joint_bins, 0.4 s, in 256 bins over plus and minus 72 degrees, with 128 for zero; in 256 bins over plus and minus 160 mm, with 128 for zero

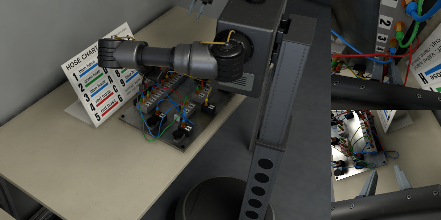R joints 105 92 -109 116 -60 22 -130, 384 -440 244, 20 54 -82, 94 -35 0, 40. L joints 84 7 -120 98 -32 -2 73, 420 -61 91, -12 -48 -87, 97 -24 0, 13. Torso joints 873. Base. Camera -114 1291 1232, 26 -70 -67, -93 -36 1

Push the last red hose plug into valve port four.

128 128 128 128 128 128 128 94 126 127 128 124 129 130 126 16 128 128 128 128
